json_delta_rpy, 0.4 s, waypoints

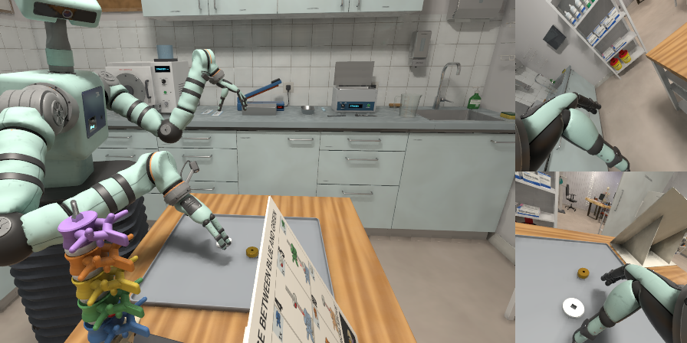R 425 -379 906, 35 20 -91, 46 -89 -2, 81, tips 12 -11 103, 18 89 104, 3 89 105. L 535 167 1108, 0 0 -100, -100 0 0, 81, tips 13 10 103, 18 -89 104, 3 -90 105. Base. Camera 417 -988 1305, 17 91 -37, 98 -19 -1

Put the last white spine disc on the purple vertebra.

{"right": {"position": {"x": 19.6, "y": 19.3, "z": -15.9}, "rotation": {"roll": -0.1, "pitch": -0.5, "yaw": 1.6}, "thumb": {"thumb_x": 0.1, "thumb_y": -0.1, "thumb_z": 0.2}, "index": {"index_x": 0.0, "index_y": 0.2, "index_z": -0.1}, "middle": {"middle_x": 0.0, "middle_y": 0.2, "middle_z": 0.0}}, "left": {"position": {"x": -0.1, "y": 0.0, "z": 0.0}}, "base": {"forward": 0.1, "left": 0.1, "turn_left": 0.0}}
